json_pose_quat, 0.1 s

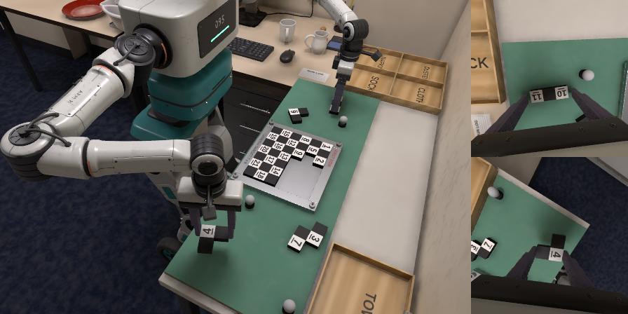R 345 -404 95, 0 0 -100, -93 -37 0, 67. L 458 305 47, 0 -1 -100, 10 -100 1, 112. Base. Camera 586 -760 788, -32 62 -72, 89 45 -1
{"right": {"position": [0.345, -0.404, 0.095], "rotation": [0.002, -0.826, 0.563, 0.001], "gripper": 0.067}, "left": {"position": [0.458, 0.305, 0.047], "rotation": [0.006, 0.999, 0.049, -0.002], "gripper": 0.112}, "base": [0.000, 0.000, 0.000]}

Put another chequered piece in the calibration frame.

{"right": {"position": [0.352, -0.389, 0.098], "rotation": [0.001, -0.868, 0.496, 0.001], "gripper": 0.061}}
